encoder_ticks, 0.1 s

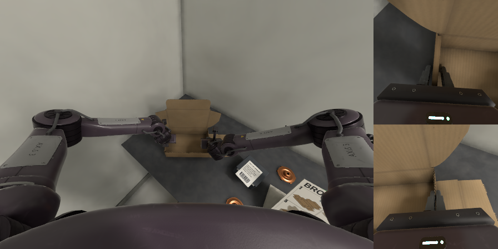R joints 77 36 -127 104 -12 -57 -50, 517 -133 50, 71 0 -70, 0 -100 0, 2. L joints 74 29 -111 89 -48 -33 -38, 520 117 21, 38 2 -92, -1 -100 -2, 26. Torso joints 858. Base. Head 0 53. Camera 126 -1 712, 60 0 -80, 0 -100 0
2929,2460,599,3228,1909,1405,1477,2,2886,2382,784,3060,1506,1671,1621,26,858,0,0,2048,2048,2648

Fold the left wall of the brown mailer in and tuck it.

2925,2454,589,3217,1919,1414,1473,25,2880,2396,770,3076,1552,1645,1612,0,858,0,0,2048,2048,2648
